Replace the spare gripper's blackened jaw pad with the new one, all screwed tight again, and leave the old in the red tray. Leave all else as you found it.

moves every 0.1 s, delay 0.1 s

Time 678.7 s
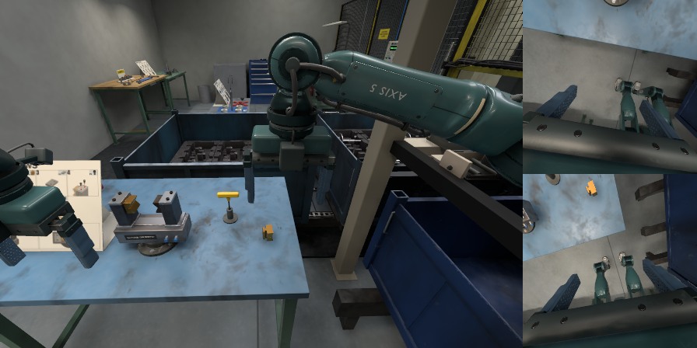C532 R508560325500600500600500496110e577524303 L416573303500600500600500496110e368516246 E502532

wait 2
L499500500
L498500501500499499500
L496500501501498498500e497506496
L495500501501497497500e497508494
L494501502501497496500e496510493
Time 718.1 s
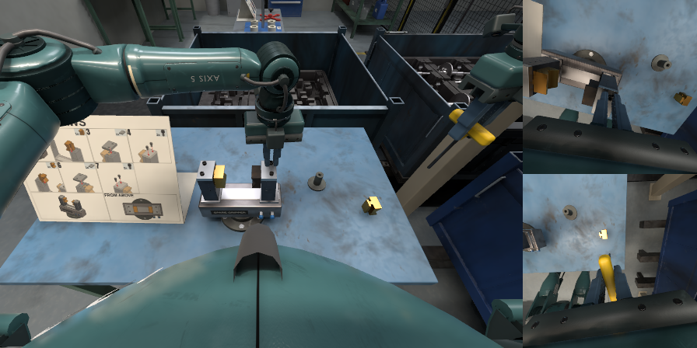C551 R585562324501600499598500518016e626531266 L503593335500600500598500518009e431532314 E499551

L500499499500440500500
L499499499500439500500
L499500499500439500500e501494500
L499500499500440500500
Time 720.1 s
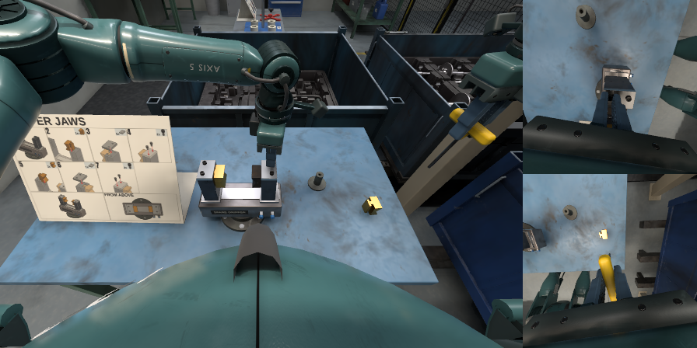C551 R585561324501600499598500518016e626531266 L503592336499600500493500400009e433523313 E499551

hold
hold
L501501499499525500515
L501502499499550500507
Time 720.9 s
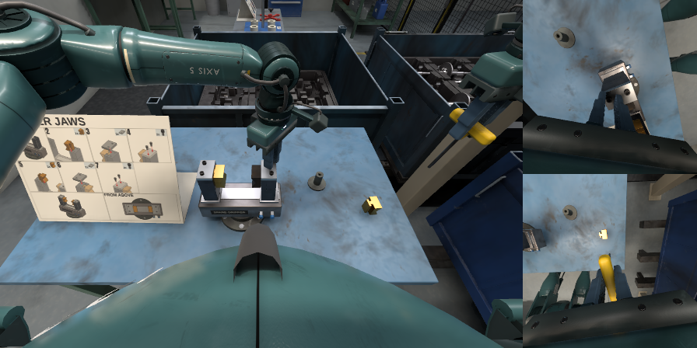C551 R585561324501600499598500518016e626531266 L503593335500600500431500427016e432526313 E499551

L500500500500561500500
L499500500500561500500
L499500500500560500500
L500499500500560500500
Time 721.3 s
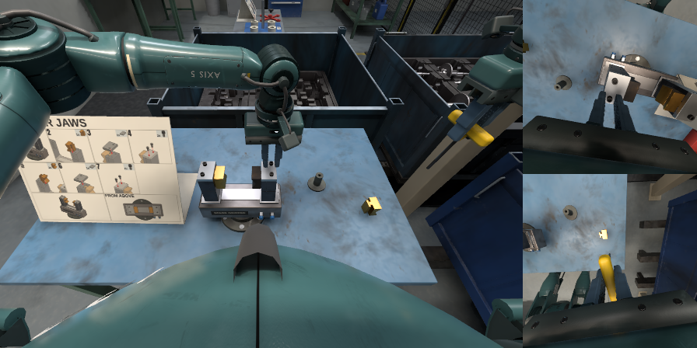C551 R585562324501600500598500518016e626531266 L503593335500600500402500519016e432528314 E499551

L501499500500561500500
L501500500500561500500
L500500500500561500500
L500500500500560499500
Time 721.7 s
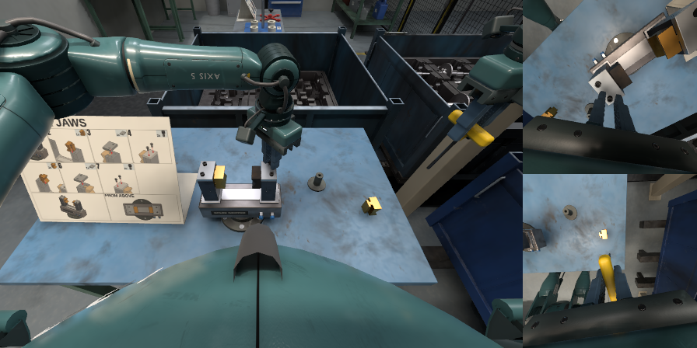C551 R585562324501600499598500518016e626531266 L503593335500600500444500583016e432529314 E499551

L500500500500560499500
L500500500500561500500
L500500500500560500500
L500501499500560500500
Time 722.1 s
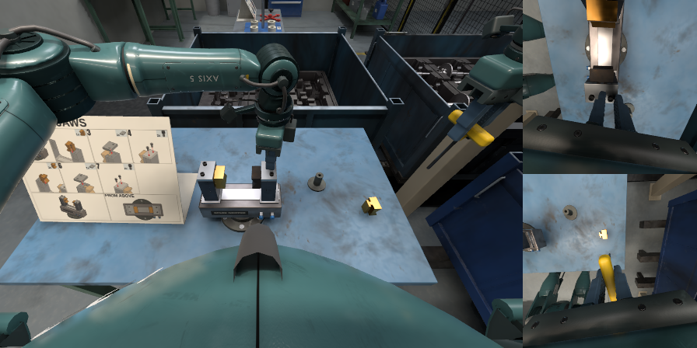C551 R585562324501600499598500518016e626531266 L503593335500600500530500595016e431531314 E499551

L500501500500560500500
L500500501500561500500
L500500501500561500500
L500500500500561500500
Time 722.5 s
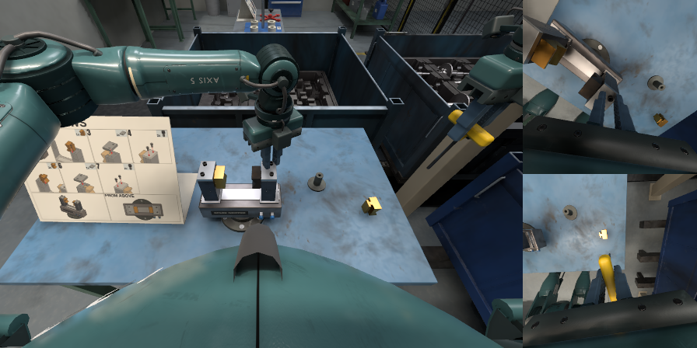C551 R585562324501600499598500518016e626531266 L503593335500600500593500536016e431533314 E499551

L500500500500560500500
L500500500500560500500
L500500500500560500500
L500500500500552500484
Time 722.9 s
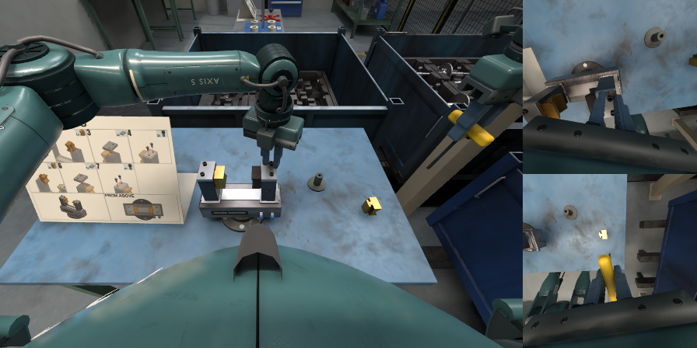C551 R585562324501600499598500518016e626531266 L503593336500600500580500440016e431534314 E499551

L500500500500511500500
L500500500500466500500e501495500
L500500499500444500500
L500500499500440501500
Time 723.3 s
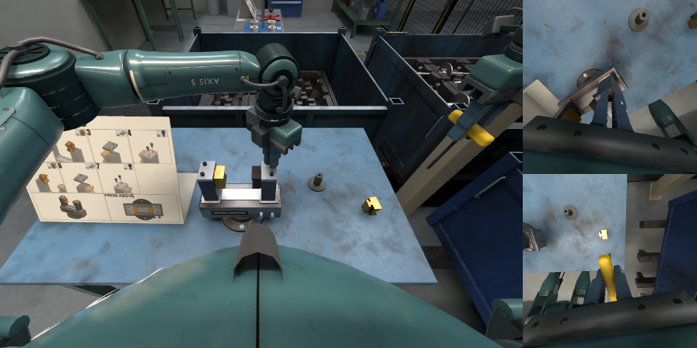C551 R585562324501600499598500518016e626531266 L503593336500600499576499435009e431533314 E499551

L500500500500439500500
L500500500500439500500
L500500500500440500500
L500500500500440500500
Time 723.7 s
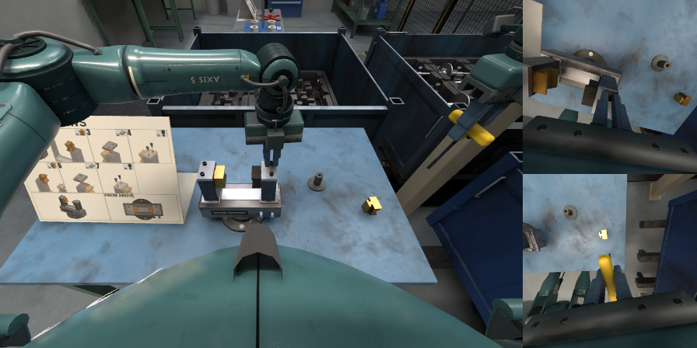C551 R585562324501600499598500518016e626531266 L503593335500600500598500518008e431532314 E499551

L499500500500440500500
L499500500500439500500
L499500500500439500500
L499501500500440500500e502494500
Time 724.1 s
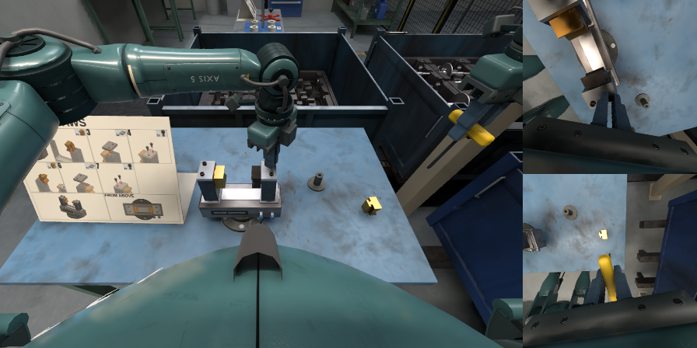C551 R585562324501600499598500518016e626531266 L503593335500600500547500588008e431532314 E499551

L499500500500440500500
L499500499500439501500
L499500499500439501500
L499500499500439500500
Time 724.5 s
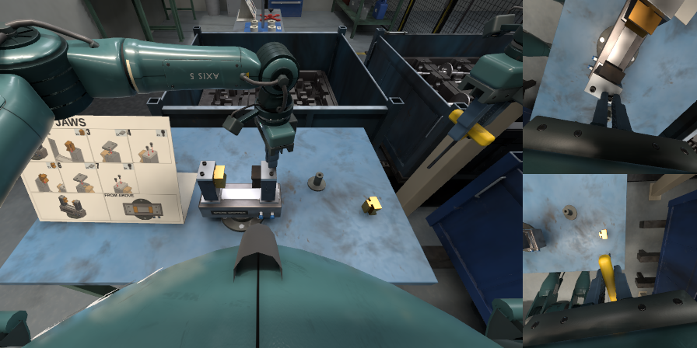C551 R585562324501600499598500518016e626531266 L503593335500600500461500592008e431529314 E499551

L499500499500440500500
L499500499499440500500
L499500499499440500500
L499500499500440501500
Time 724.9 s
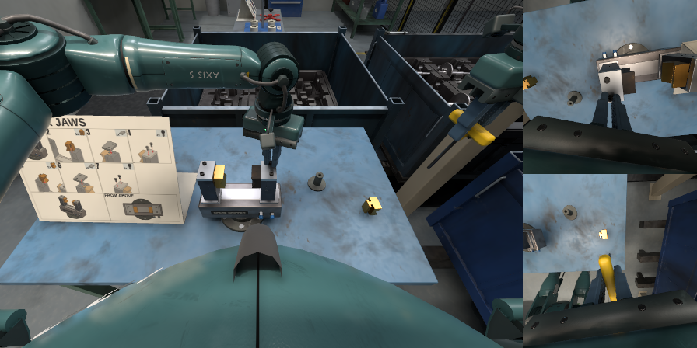C551 R585562324501600499598500518016e626531266 L503593335500600500404500527008e431528314 E499551

L499500499500439501500
L500500499499439500500e502492499
L500500499499439500500
L500500499500440500500
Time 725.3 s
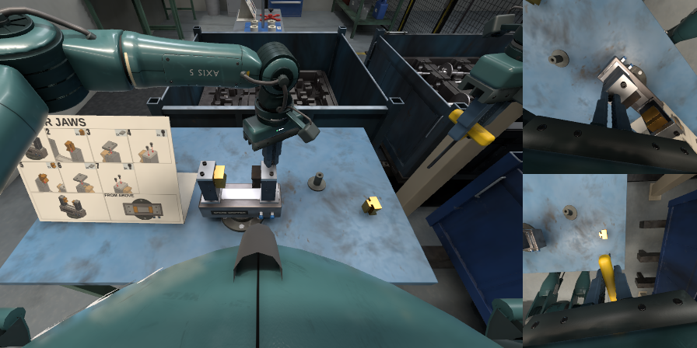C551 R585562324501600499598500518016e626531266 L503593336500600500419500441008e432526313 E499551

L500500499500440500500
L500500499499444500500
L500500499499464500500
hold
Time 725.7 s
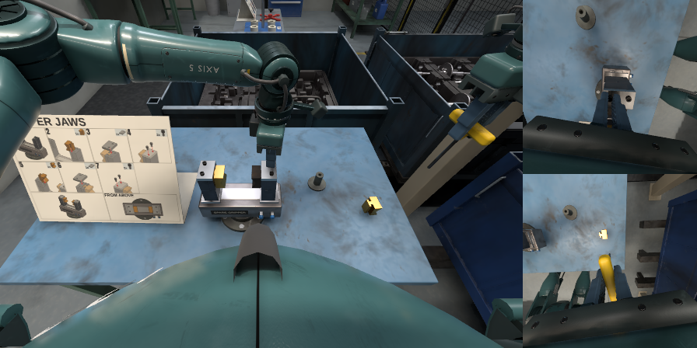C551 R585562324501600499598500518016e626531266 L503593336500600500500500400008e432523313 E499551

L500500500500498500500
hold
hold
L500501500500525500514
